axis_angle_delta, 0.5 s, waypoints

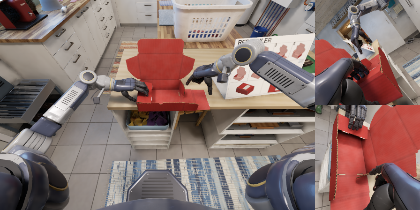R 503 -198 1013, 1 -10 -99, 59 81 -7, 72, tips 15 -12 123, 15 106 123, 6 44 74, -10 40 66, -22 39 60. L 493 90 958, 6 -53 -85, -6 85 -53, 65, tips 15 -7 124, 21 -87 125, 4 -87 125, -12 -87 122, -27 -88 110. Base. Head 0 54. Camera 104 0 1426, 58 0 -81, 0 -100 0

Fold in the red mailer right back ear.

right position: 2.5 3.6 1.5; rotation: 0.09 -0.62 0.78 19.2; gripper: 7.2; thumb: 0.0 0.0 0.0; index: 0.0 0.0 0.0; middle: 0.0 0.0 0.0; ring: 0.0 0.0 0.0; little: 0.1 0.0 0.0
left position: 0.1 0.0 -1.0; rotation: 0.92 0.38 0.04 1.9; gripper: 5.0; thumb: 0.0 0.0 0.0; index: -0.1 0.3 0.0; middle: 0.0 1.2 0.0; ring: 0.0 0.1 0.0; little: 0.0 -0.2 -0.1
base: 0.0 0.0 0.0
